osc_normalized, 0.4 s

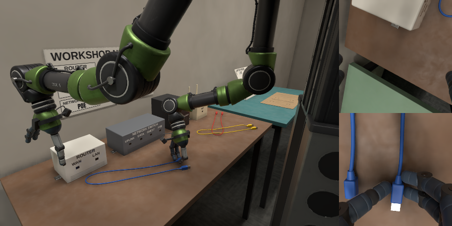R 328 -141 17, 4 -6 -100, 80 -59 7, 13, tips 0 -14 142, 12 16 145, -12 17 145. L 640 222 175, 34 0 -94, -94 0 -34, 126, tips 0 75 145, 12 -74 147, -12 -74 147. Base. Camera 27 560 514, 42 -84 -35, -90 -44 0

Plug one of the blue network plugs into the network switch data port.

[-0.003, 0.000, 0.026, 0.000, 0.000, 0.000, 0.71, 0.000, -0.025, 0.018, 0.000, -0.001, 0.006, 0.000, 0.011, 0.002, 0.000, 0.000, 0.000, 0.000, 0.000, 0.000, -1.00, 0.000, 0.000, 0.000, 0.000, 0.000, 0.000, 0.000, 0.000, 0.000, 0.000, 0.000, 0.000]
